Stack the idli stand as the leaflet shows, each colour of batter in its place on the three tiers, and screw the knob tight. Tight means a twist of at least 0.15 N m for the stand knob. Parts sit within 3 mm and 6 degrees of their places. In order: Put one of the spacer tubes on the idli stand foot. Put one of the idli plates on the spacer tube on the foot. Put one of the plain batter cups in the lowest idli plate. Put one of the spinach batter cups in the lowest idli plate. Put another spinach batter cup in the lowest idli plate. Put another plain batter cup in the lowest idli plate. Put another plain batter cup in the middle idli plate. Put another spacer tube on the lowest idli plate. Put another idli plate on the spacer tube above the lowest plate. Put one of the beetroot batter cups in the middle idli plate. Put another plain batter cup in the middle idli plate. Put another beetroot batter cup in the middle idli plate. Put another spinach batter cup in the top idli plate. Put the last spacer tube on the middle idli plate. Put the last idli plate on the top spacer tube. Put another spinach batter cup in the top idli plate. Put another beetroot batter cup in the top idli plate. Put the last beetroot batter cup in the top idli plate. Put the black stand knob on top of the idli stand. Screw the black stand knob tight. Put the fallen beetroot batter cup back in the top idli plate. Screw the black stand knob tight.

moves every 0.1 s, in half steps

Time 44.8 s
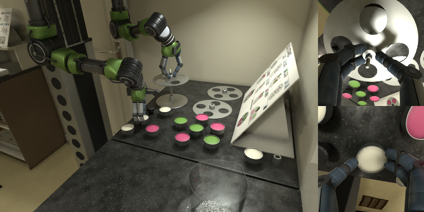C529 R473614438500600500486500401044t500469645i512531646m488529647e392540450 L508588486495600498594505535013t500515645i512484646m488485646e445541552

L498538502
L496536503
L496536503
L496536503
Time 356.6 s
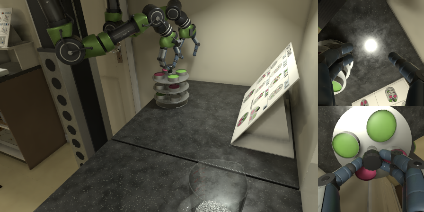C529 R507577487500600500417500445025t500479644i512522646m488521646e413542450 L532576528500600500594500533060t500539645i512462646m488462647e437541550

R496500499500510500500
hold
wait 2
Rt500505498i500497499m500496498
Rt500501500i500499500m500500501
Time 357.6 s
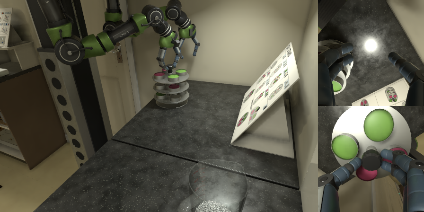C529 R507577487500600500415500448033t500475645i512525646m488524646e412542450 L532576528500600500594500533060t500539645i512462646m488462647e437541550

Rt500491500
Rt500494500
hold
Rm500501500
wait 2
R498500500500496500500t500495500i500505500m500505500
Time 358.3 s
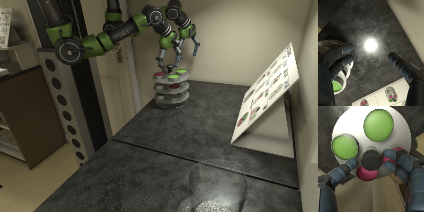C529 R507577487500600500414500448046t500468645i512531646m488531646e412542450 L532576528500600500594500533060t500539645i512462646m488462647e437541550

R498500500500490500500
R496502501500482500500t500488500i500513500m500513500
R496502501500476500500t500496500i500504500m500504500
R496502501500472500500t500490500i500510500m500510500
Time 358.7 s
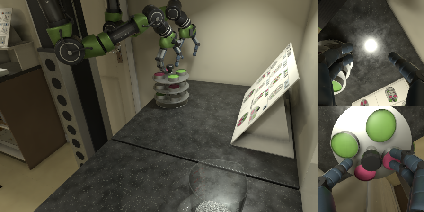C529 R507577487500600500420500440063t500459645i512540646m488539647e413542450 L532576528500600500594500533060t500539645i512462646m488462647e437541550

R496502501500472500500t500497500i500503500m500504500
R496502499500470500500t500489500i500511500m500512500
R496502499500470500500t500497500i500503500m500503500
R496504499500470500500t500490500i500510500m500510500
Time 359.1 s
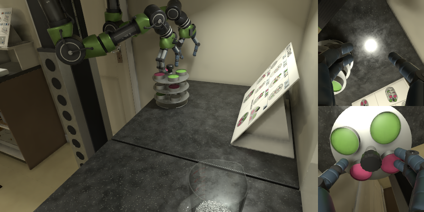C529 R506578487500600500432500427079t500451645i512547647m488548647e414542450 L532576528500600500594500533060t500539645i512462646m488462647e437541550

R498504500500470500500t500497500i500504500m500503500
R498510500500474500500t500489500i500511500m500511500
R498516500500478500500t500484500i500517500m500516500
R498522498500484500500t500479501i500517501m500517501
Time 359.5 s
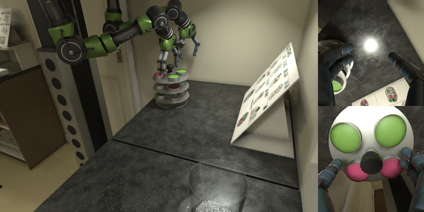C529 R506580487500600499443499418108t500437646i512562647m488562647e415541450 L532576528500600500594500533060t500539645i512462646m488462647e437541550

R498524498500488500500t500485500m500512500
R498526498t500492499i500508499m500509499
R498524498500496500500i500505499
Rt500499500
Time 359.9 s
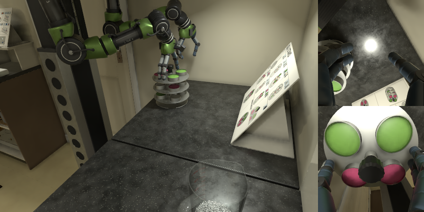C529 R506584486500600499447499416126t500425645i512573647m488573647e415542449 L532576528500600500594500533060t500539645i512462646m488462647e437541550

R498508498
hold
hold
hold
R498502500
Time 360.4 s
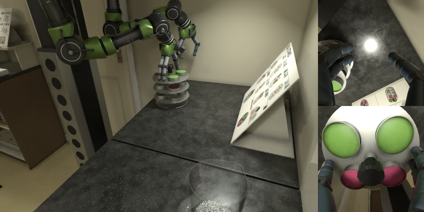C529 R506585486500600499447499415126t500425646i512574646m488574647e415542449 L532576528500600500594500533060t500539645i512462646m488462647e437541550

R498506500
R498508500
R496508501
R496508501
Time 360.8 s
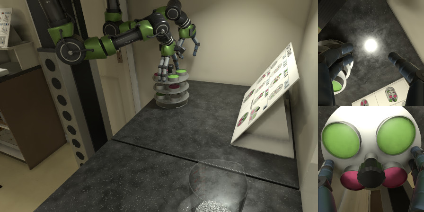C529 R506585486500600500447500415126t500425646i512574646m488574646e414542449 L532576528500600500594500533060t500539645i512462646m488462647e437541550

hold
R498508500500498500500
hold
R498508500500496500500
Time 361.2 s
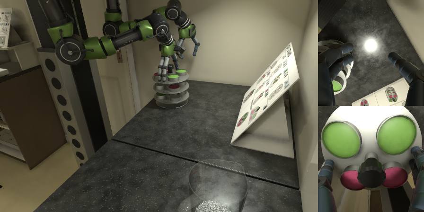C529 R506585487500600500447500415126t500425646i512574646m488574646e414542449 L532576528500600500594500533060t500539645i512462646m488462647e437541550

hold
R496508499498496502500
hold
R498508498
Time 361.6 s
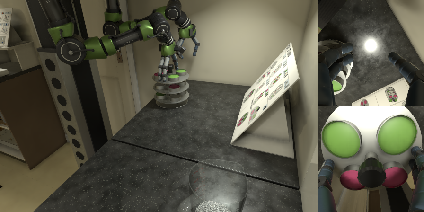C529 R506586487500600500449500414126t500425646i512574646m488574646e415541449 L532576528500600500594500533060t500539645i512462646m488462647e437541550

R498508500500496500500
hold
R498508498500496500500
R498508498
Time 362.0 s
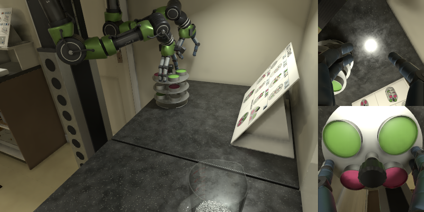C529 R506586487500600500451500413126t500425646i512574646m488575646e415541449 L532576528500600500594500533060t500539645i512462646m488462647e437541550

R498508498498496502500
hold
R498508498500496500500
hold
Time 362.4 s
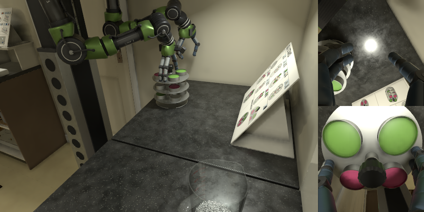C529 R506586487500600500452500412126t500425646i512574646m488575646e415541449 L532576528500600500594500533060t500539645i512462646m488462647e437541550

hold
hold
R498510498498500502500
R495514497496500503500
R495514495
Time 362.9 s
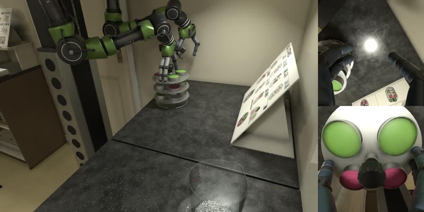C529 R506586486500600499453499412126t500425645i512574646m488575646e416541450 L532576528500600500594500533060t500539645i512462646m488462647e437541550

R493516493494500503500
hold
R495516495496498503500
hold
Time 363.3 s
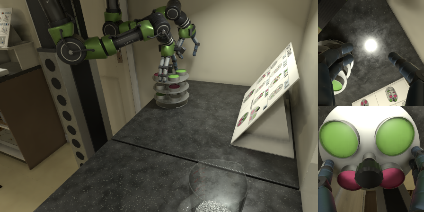C529 R506586486500600499453499412126t500425645i512575646m488575646e415541449 L532576528500600500594500533060t500539645i512462646m488462647e437541550

hold
R498514498496498503500
hold
R496514499496498503500
R496514499498498502500
